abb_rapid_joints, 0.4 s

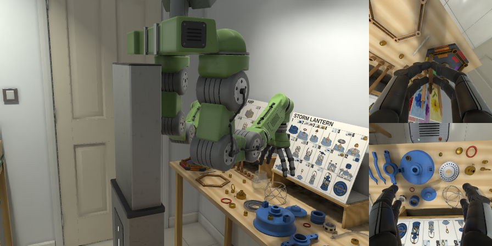R joints -28 -12 82 45 66 -155 4, 459 5 1015, 0 0 -100, 0 100 0, 126, tips 18 -74 147, 18 74 147, -18 74 147, -18 -74 147. L joints 50 -3 55 58 41 -117 -56, 415 583 940, 19 18 -97, -69 72 -1, 0, tips 18 5 145, 18 -6 145, -18 -10 146, -18 12 146. Torso joints 769. Base. Camera -345 -928 1431, 39 90 -20, 92 -39 2
T_ROB_R: MoveAbsJ [-28.1,-11.6,82.5,44.6,66.1,-155.1,4.2], vmax, fine, tool0;
T_ROB_R: g_MoveTo 126.1;
T_ROB_R: Set_thumb [18.4,-73.8,146.7];
T_ROB_R: Set_index [18.4,73.6,146.7];
T_ROB_R: Set_middle [-18.4,73.6,146.7];
T_ROB_R: Set_ring [-18.4,-73.6,146.7];
T_ROB_L: MoveAbsJ [50.0,-3.3,55.3,58.4,41.3,-117.3,-56.2], vmax, fine, tool0;
T_ROB_L: g_MoveTo 0.0;
T_ROB_L: Set_thumb [18.4,5.2,145.5];
T_ROB_L: Set_index [18.4,-5.9,145.2];
T_ROB_L: Set_middle [-18.4,-10.2,146.1];
T_ROB_L: Set_ring [-18.4,12.3,146.2];
Set_torso [768.5];
Set_base [0.0,0.0,0.0];

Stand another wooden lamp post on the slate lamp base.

T_ROB_L: g_MoveTo 23.7;
T_ROB_L: Set_thumb [18.4,19.6,146.3];
T_ROB_L: Set_index [18.4,-19.6,146.4];
T_ROB_L: Set_middle [-18.4,-20.1,146.7];
T_ROB_L: Set_ring [-18.4,21.1,147.0];
